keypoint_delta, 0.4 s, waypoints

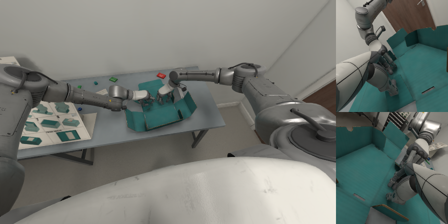R -23 663 507, 0 100 0, -95 0 -32, 17, tips 16 34 134, 25 67 136, 6 68 135, -11 68 131. L -125 644 473, 31 95 11, -89 33 -30, 7, tips 17 -34 122, 18 -68 124, 7 -47 80, -11 -43 71. Base. Head -13 58. Camera 682, 0 85 53, 100 0 0

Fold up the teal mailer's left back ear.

R501513499486500495514500504t501505500i499500500m500500500 L503515503514495503501498498t500493499i501506497m500500499r500500498 B500500500
